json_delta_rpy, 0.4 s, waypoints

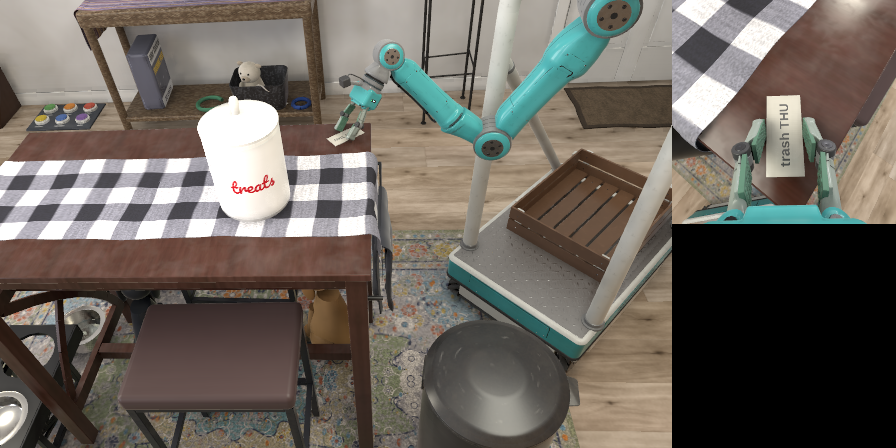R 768 -421 949, 64 -9 -76, -14 -99 1, 44. Camera 1594 527 1815, -45 -56 -70, -74 67 -7

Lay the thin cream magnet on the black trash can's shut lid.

{"arm": {"position": {"x": 0.5, "y": -0.6, "z": 52.3}, "rotation": {"roll": -0.1, "pitch": -0.1, "yaw": 0.0}, "grip": 0.41}}
